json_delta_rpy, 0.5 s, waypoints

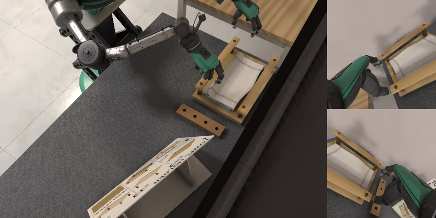R 666 -119 177, 6 0 -100, 100 0 6, 68, tips 15 6 125, 24 89 126, 7 89 126, -10 40 66, -21 39 59. L 669 168 177, 6 0 -100, -100 0 -6, 68, tips 15 -6 124, 24 -89 126, 7 -89 125, -10 -40 66, -21 -39 59. Base. Camera 924 -774 1077, -30 42 -86, 82 57 0

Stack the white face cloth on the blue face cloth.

{"right": {"position": {"x": -76.4, "y": -40.4, "z": 13.4}, "rotation": {"roll": 0.4, "pitch": -3.8, "yaw": -0.2}, "grip": 1.00, "thumb": {"thumb_x": 0.0, "thumb_y": -18.0, "thumb_z": -1.9}, "index": {"index_x": 0.1, "index_y": 17.0, "index_z": -1.4}, "middle": {"middle_x": 0.0, "middle_y": 17.7, "middle_z": -0.4}, "ring": {"ring_x": 0.0, "ring_y": 0.1, "ring_z": -0.5}, "little": {"little_x": -0.2, "little_y": 0.4, "little_z": -0.4}}, "left": {"position": {"x": -77.6, "y": 57.6, "z": 13.2}, "rotation": {"roll": 0.1, "pitch": -3.6, "yaw": 0.1}, "grip": 1.00, "thumb": {"thumb_x": 0.0, "thumb_y": 18.0, "thumb_z": -0.9}, "index": {"index_x": 0.1, "index_y": -17.0, "index_z": -0.9}, "middle": {"middle_x": 0.0, "middle_y": -17.8, "middle_z": 0.0}, "ring": {"ring_x": -0.1, "ring_y": -0.1, "ring_z": -0.7}, "little": {"little_x": -0.4, "little_y": -0.1, "little_z": -0.4}}}
